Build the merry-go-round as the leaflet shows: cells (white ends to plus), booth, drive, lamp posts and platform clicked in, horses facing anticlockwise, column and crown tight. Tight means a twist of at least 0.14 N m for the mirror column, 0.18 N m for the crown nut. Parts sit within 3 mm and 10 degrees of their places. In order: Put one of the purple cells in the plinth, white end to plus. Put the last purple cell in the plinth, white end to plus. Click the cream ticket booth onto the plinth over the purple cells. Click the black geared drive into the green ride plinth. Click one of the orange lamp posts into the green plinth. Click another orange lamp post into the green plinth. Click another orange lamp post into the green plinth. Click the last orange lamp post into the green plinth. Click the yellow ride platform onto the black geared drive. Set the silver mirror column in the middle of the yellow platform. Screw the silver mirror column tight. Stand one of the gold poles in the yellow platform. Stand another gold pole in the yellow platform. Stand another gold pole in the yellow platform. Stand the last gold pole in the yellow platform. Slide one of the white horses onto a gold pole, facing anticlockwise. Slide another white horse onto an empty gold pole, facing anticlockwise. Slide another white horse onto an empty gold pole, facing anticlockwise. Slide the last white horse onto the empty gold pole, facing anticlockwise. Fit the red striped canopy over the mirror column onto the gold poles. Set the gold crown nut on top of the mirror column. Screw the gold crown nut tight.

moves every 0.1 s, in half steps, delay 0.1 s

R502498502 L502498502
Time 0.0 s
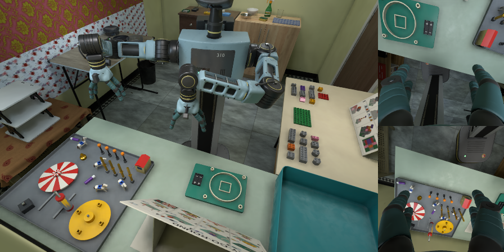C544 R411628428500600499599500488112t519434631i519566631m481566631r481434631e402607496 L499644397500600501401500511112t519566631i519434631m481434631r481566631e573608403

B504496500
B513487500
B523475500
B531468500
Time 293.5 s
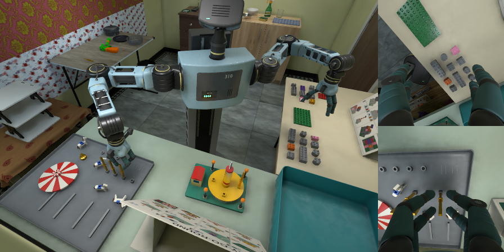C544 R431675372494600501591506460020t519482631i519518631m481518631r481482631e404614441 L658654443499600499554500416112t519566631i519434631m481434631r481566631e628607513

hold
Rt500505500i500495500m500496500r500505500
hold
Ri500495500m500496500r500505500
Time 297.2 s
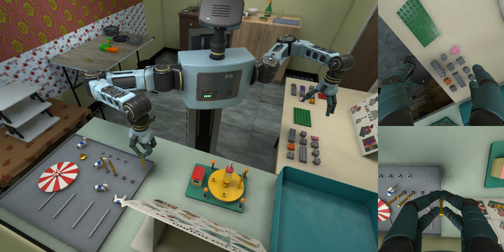C544 R459655373494600500592506462000t519494630i519505630m481509630r481491631e405613422 L659654443499600499554500416112t519566631i519434631m481434631r481566631e628607513

R639484502500494496500e555476374
R639484502e567474373
R639488502500494496500e580476378
R639490504e590476385
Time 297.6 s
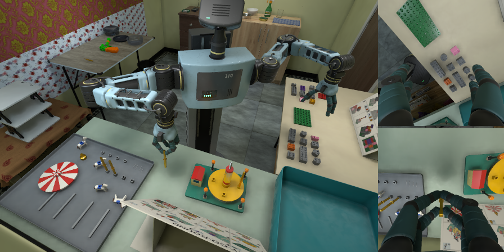C544 R484652374495600500593505464000t519494630i519505630m481509630r481491631e417608397 L659654442499600499554500416112t519566631i519434631m481434631r481566631e628607513

R640494502500496494500e601476395
R642494502500496494500
R644498502500496496500
R646500502500496496500
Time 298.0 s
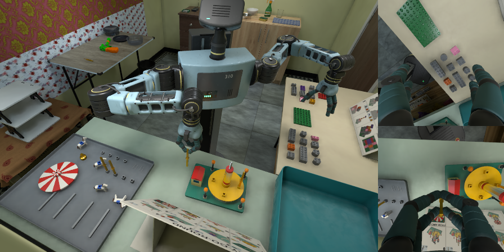C544 R503651374496600500594504466000t519494630i519505630m481509630r481491631e430605384 L659654442499600499554500416112t519566631i519434631m481434631r481566631e628607513

R645506504500496496500
R641510504498496494500
R635518502498496494500e628496463
R624524501
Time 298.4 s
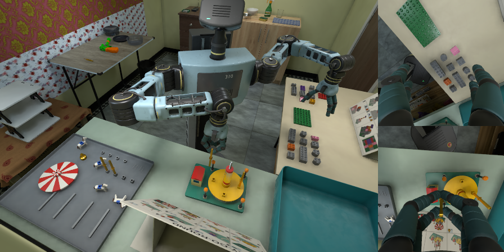C544 R527652374497600500595503468000t519494630i519505630m481509630r481491631e452604372 L659654442499600499554500416112t519566631i519434631m481434631r481566631e628607513

R594530499
R560536500
R528536500
R510534499
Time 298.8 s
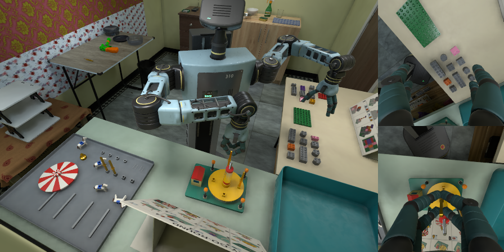C544 R544656375498600500595502470000t519494630i519505630m481509630r481491631e468604369 L659654442499600499554500416112t519566631i519434631m481434631r481566631e628607513

R502524500
hold
hold
hold
